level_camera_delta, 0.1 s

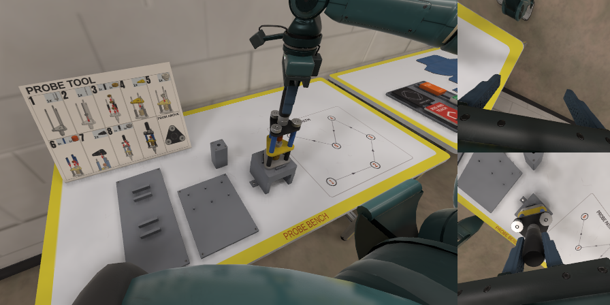R 137 278 430, 0 100 0, 14 0 99, 28. L -433 391 -14, 0 100 0, -74 0 -68, 110. Base. Head -26 46. Camera 1358, 0 72 70, 100 0 0

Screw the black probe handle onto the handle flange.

R499500499500500500515 L500500500 B500500500
